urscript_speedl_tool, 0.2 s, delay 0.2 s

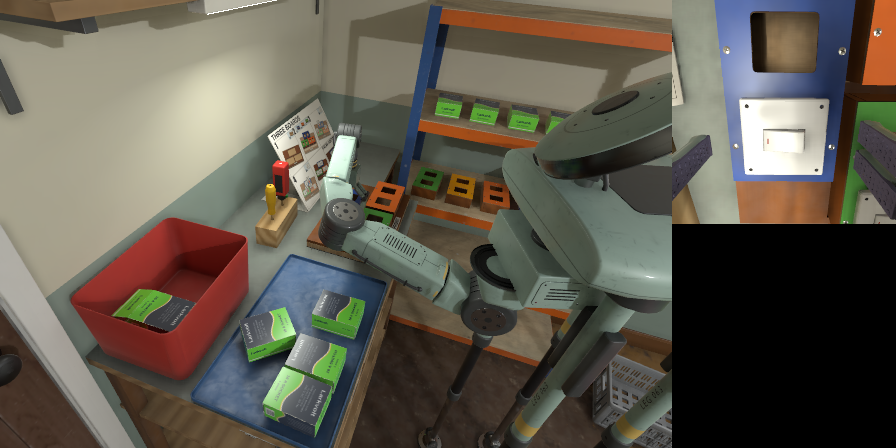R 67 703 1042, 0 100 0, 94 0 -34, 120. Base. Camera 788, 4 60 80, 100 -6 0

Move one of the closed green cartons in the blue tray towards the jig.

speedl(in_tool([-0.156, 0.032, -0.033, 0.00, 0.00, -0.91]), a=5)
rq_move(0)
set_base([0.000, 0.000, 0.00])
